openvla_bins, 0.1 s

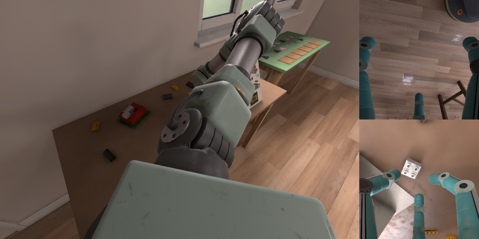R 99 -27 814, 0 68 73, -84 -41 37, 48, tips 0 -42 147, 23 14 147, -23 13 147. L -157 704 -220, 0 68 73, 21 -72 66, 142, tips 0 82 147, 71 -41 147, -71 -41 147. Base. Head -78 47. Camera 1402, 0 -68 -73

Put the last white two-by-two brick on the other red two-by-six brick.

128 128 128 128 128 128 81 128 128 128 124 126 127 131 126 128 128 128 128 128 128 128 255 128 128 128 128 128 128 128 128 128 128 128 128 128 128
